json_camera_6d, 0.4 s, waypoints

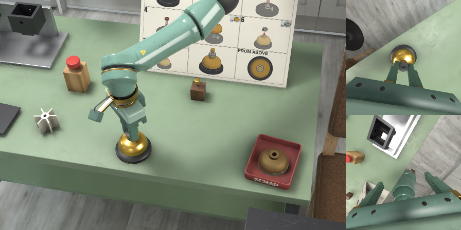R -331 -450 1561, 6 66 75, -52 -62 58, 110. L -104 41 1358, 6 66 75, -54 -61 58, 25. Base. Camera 1114, -6 -66 -75
{"right": {"position": [-0.331, -0.450, 1.561], "rotation": [-0.853, 0.425, -0.303, -0.519, -0.624, 0.584], "gripper": 0.110}, "left": {"position": [-0.104, 0.041, 1.358], "rotation": [-0.840, 0.439, -0.318, -0.539, -0.611, 0.579], "gripper": 0.025}, "base": [0.000, 0.000, 0.000]}

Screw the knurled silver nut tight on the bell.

{"right": {"position": [-0.331, -0.450, 1.561], "rotation": [-0.853, 0.425, -0.303, -0.519, -0.624, 0.584], "gripper": 0.110}, "left": {"position": [-0.105, 0.041, 1.359], "rotation": [-0.940, 0.290, -0.181, -0.337, -0.696, 0.635], "gripper": 0.036}, "base": [0.000, 0.000, 0.000]}
